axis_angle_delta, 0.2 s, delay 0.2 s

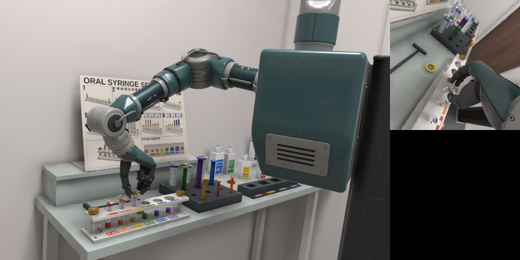R 468 -12 106, 0 -2 -100, -22 -98 2, 21, tips 15 29 124, 24 65 125, 6 66 125, -10 41 62, -22 40 56. Base. Camera -87 645 411, 50 -85 -15, -85 -52 10

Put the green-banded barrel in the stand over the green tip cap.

position: 0.6 -4.4 2.9; rotation: -0.03 0.40 0.92 3.1; gripper: 3.0; thumb: 0.0 -0.5 0.0; index: 0.0 0.4 0.0; middle: 0.0 0.4 0.0; ring: 0.0 0.0 0.2; little: 0.1 0.0 0.3
base: 0.0 0.0 0.0
